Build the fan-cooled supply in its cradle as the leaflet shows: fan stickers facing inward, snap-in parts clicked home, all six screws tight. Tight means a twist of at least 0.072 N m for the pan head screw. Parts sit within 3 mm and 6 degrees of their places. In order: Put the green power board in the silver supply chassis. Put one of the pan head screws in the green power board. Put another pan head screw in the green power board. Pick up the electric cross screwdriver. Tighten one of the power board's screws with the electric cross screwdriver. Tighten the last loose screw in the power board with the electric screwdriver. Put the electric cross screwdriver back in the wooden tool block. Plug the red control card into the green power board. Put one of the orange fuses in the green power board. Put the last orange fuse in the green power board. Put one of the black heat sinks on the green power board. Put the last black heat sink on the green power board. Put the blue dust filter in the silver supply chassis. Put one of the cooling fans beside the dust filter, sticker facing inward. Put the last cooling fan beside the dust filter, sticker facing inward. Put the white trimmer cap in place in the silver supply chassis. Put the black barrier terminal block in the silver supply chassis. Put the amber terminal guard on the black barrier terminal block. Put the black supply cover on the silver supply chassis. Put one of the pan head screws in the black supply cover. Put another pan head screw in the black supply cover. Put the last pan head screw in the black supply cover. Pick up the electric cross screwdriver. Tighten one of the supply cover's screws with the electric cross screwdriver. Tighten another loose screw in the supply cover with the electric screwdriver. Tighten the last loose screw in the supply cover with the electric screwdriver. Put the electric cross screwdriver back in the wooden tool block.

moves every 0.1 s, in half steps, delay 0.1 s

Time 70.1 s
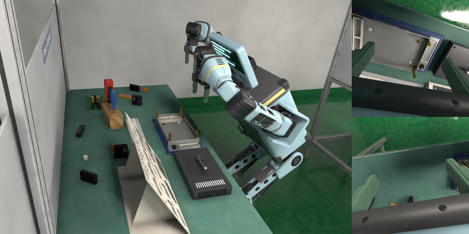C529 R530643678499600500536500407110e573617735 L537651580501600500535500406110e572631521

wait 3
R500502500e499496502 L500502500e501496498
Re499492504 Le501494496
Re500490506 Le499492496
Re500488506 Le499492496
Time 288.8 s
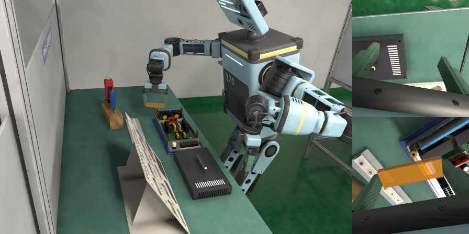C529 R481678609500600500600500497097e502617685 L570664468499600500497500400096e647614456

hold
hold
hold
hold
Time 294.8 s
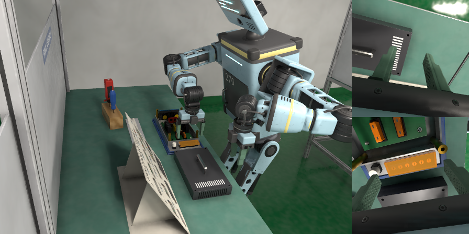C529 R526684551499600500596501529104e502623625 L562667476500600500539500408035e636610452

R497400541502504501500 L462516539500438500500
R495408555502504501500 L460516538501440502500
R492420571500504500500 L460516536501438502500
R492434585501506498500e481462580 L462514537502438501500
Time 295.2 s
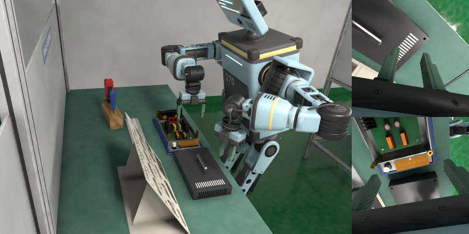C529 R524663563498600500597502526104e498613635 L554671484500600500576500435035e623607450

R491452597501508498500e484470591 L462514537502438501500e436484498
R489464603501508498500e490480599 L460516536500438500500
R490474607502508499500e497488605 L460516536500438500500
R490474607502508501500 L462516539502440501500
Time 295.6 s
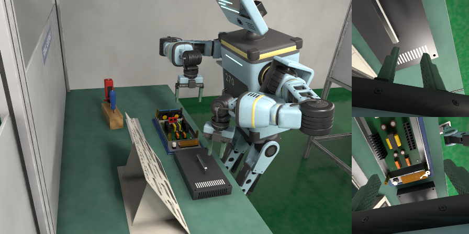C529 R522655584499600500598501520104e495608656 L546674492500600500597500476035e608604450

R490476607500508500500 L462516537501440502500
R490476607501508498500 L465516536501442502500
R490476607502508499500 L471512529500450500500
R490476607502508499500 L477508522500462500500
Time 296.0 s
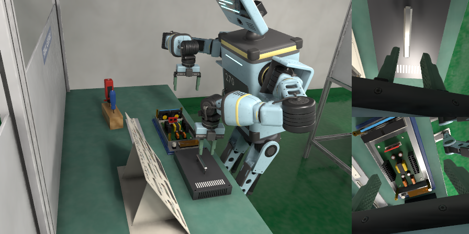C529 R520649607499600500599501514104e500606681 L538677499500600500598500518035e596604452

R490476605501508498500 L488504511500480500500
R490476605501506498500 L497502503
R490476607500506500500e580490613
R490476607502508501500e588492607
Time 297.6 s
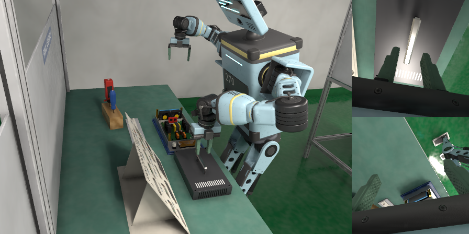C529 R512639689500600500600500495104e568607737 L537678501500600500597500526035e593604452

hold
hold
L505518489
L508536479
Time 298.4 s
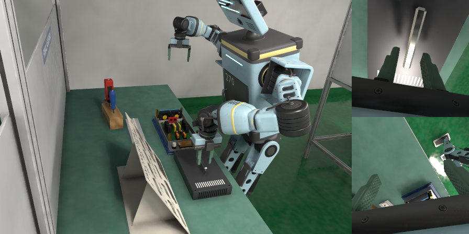C529 R512638689500600500600500494104e568606737 L538690496500600500597500526035e595608452

L500524500
hold
L500500500
hold
L500500500500500500464
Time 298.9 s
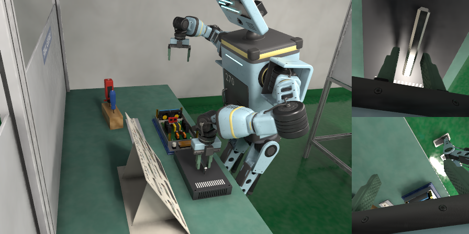C529 R512639689500600500600500494104e568606737 L538693496500600500597500526035e594609452

L500500500
hold
hold
hold
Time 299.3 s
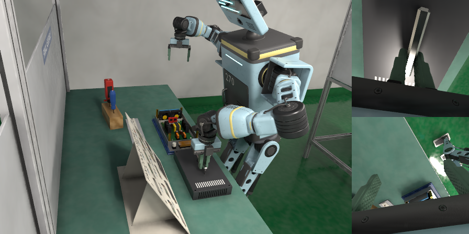C529 R512639689500600500600500494104e568606737 L538693496500600500597500526014e594609452

hold
L500492500
L500480500
L499454504502502501500
L497430510502506501500
L493410523499520502500
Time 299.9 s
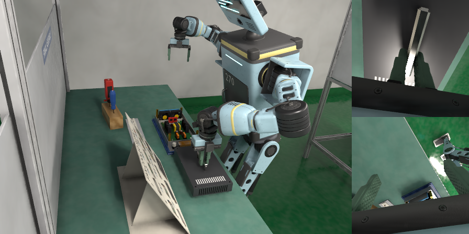C529 R511638689500600500600500494104e568606737 L538685497500600500597500524014e596607451

L489406538499536502500e481460507
L482424553500550500500e461462514
L480452561500558500500e447472518
L481474565500562500500e442482521
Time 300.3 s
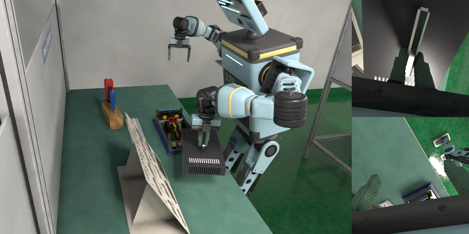C529 R511638689500600500600500494104e568606737 L535669507500600500599500489014e589599454

L481490565500562500500e439488524
L481492565502562501500e440488528
L481496565502562499500e439492532
L482494563500560500500e440494535
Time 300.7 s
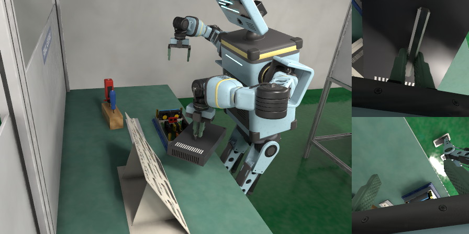C529 R512639689500600500600500494104e568606737 L531668521500600500583500445014e575597460

L482494563500560500500e441494537
L482496563500562500500e443496540
L481496565500562500500e444496542
L481496565500560500500e447496545
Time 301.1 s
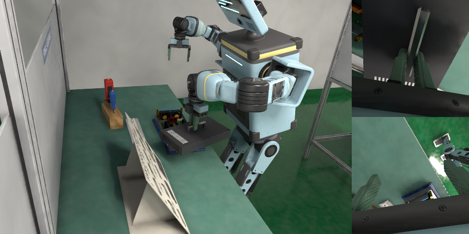C529 R511638689500600500600500494104e568606737 L527667535500600500549500413014e562596469

L481496565501560498500e449498548
L482494563500562500500e451498548
L484496564500562500500e453500549
L482494563500560500500e456500552
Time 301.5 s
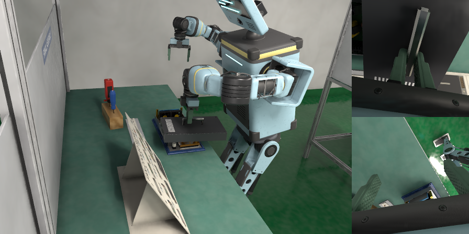C529 R511639689500600500600500494104e568607737 L523667549500600500504500400014e551596479

L480492563500560500500e460500553
L482496563500562500500e463502556
L483496566501562498500e465504556
L481494565500562500500e467502557
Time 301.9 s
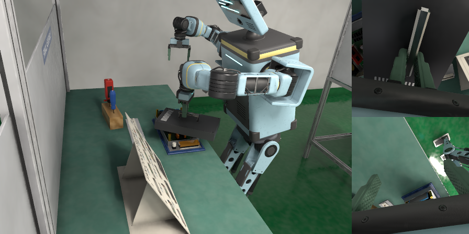C529 R511638689500600500600500494104e568606737 L519667561500600500464500407014e545597488

L484496564500560500500e469504558
L482496563500560500500e473504559
L482496563500562500500e474506559
L482500563500562500500e476510562
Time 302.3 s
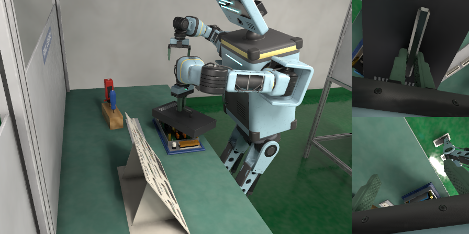C529 R511639689500600500600500494104e568606737 L514666577500600500421500438014e537598504

L483506560500558500500e479512558
L485514550500546500500e485512550
L492522535500534500500
L495514517499518502500
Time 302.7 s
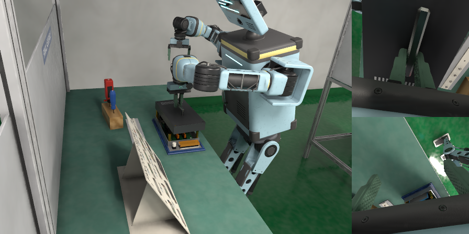C529 R511639689500600500600500494104e568606737 L511669587501600500405501467014e533601513

hold
hold
hold
L498504514
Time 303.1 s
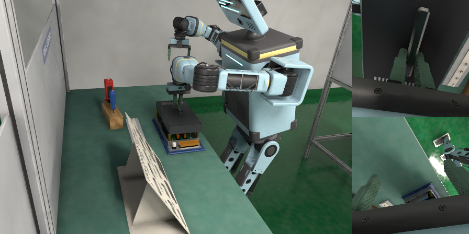C529 R511639689500600500600500494104e568606737 L511671588500600500404500472014e533602515

L494510527
L496508522
L498500508
hold
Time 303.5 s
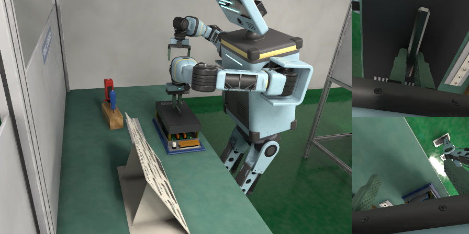C529 R511639689500600500600500494104e568606737 L510672592500600500404500472014e532604519

hold
L500498500
L500500500498500499500
L500504500
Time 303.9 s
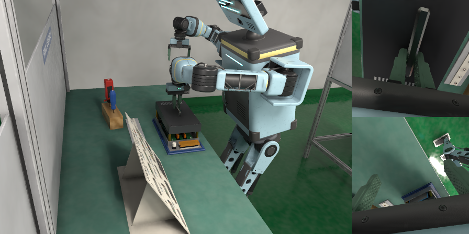C529 R511639689500600500600500494104e568606737 L510673592500600500404500472014e532604519

L500506500
L500506500
L500508500
L502510499
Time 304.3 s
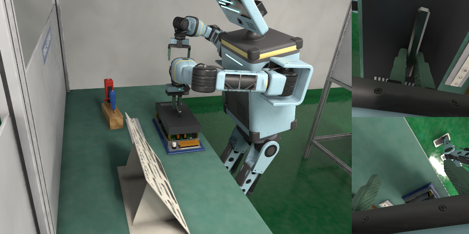C529 R511639689500600500600500494104e568606737 L510674592500600500404500472014e532604520

L502508501
L502508501
L502508501
L502508499
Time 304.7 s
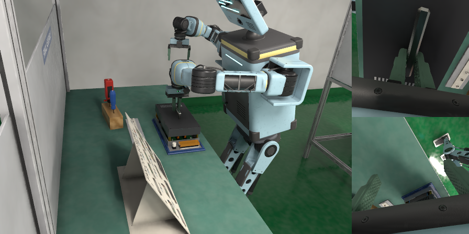C529 R511639689500600500600500494104e568606737 L510677592499600499404499472014e532606520

L502508499
L502508499
L502508501
L502508501
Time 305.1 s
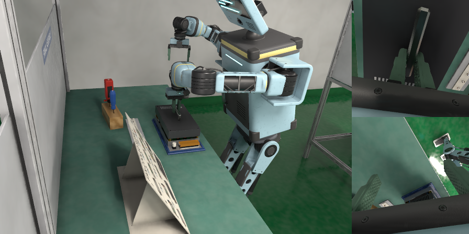C529 R511639689500600500600500494104e568606737 L510679592499600500404499472014e532607520

L502508499
L502508499
L502508499
L502508499
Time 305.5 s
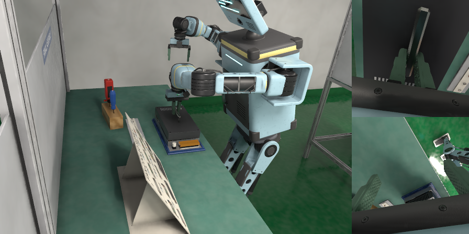C529 R511639689500600500600500494104e568606737 L510682592499600500404499472014e532609520

L502508499
L502508499
hold
hold
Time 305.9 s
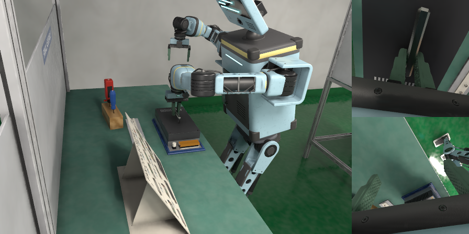C529 R511639689500600500600500494104e568606737 L510683592500600499404500472014e532610521

L502496499
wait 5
L500496500
hold
hold
hold
L500500500500500500515
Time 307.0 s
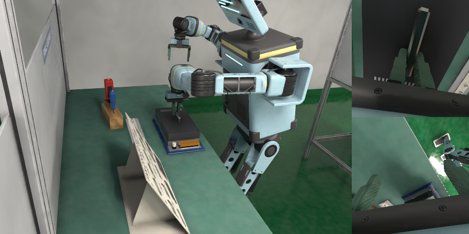C529 R511639689500600500600500494104e568606737 L510683592500600499404500472014e532610521

L500500500500500500510
hold
hold
hold
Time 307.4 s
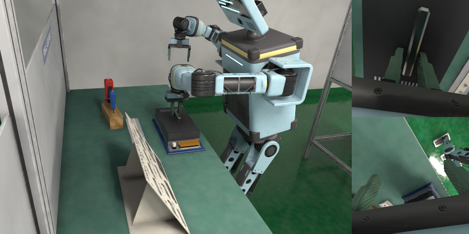C529 R511639689500600500600500494104e568606737 L510683592500600499404500472024e532610521

hold
L502478499
L501456496500498500500
L487450480500492500500
L474464461500484500500
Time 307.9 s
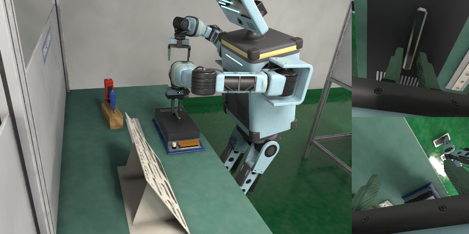C529 R512639689500600500600500494104e568606737 L509676591500600499405500470024e532606519

L457486442500474500500
L444510428500468500500
L442528421500466500500e511512455
L442534421502466501500e511512462
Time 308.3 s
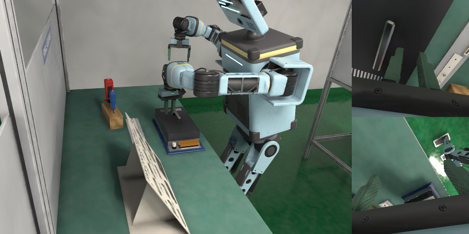C529 R511639689500600500600500494104e568606737 L500676578500600500412500453024e534606512

L441536423502466501500
L443536423500466500500
L443540423500466500500
L441536423499466502500
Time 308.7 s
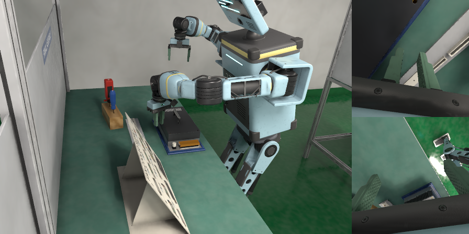C529 R512639689500600500600500494104e568606737 L486685559500600500429501429024e536612504

L443536423499468502500
L446536426500468500500
L457530440500474500500
L467522455499480502500e498510506
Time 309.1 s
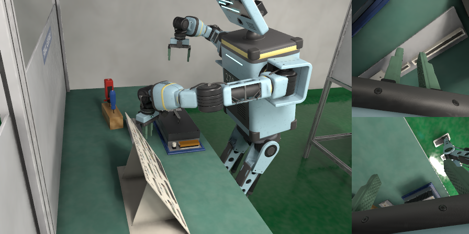C529 R511639689500600500600500494104e568606737 L474692544500600501447501415024e537618503

L482510476499490502500
L494504492
hold
hold
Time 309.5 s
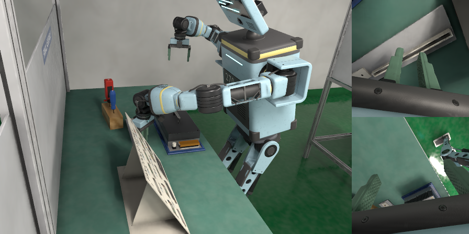C529 R512639689500600500600500494104e568606737 L472694541500600500451500413024e537618504

hold
B500497500
B500492500
B500487500
B500481500
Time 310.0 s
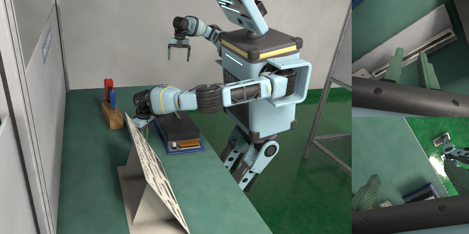C529 R511638690500600501600500494104e567606740 L472694542500600500451500413024e536618506

B500476500
B500472500
B500469500
B500467500
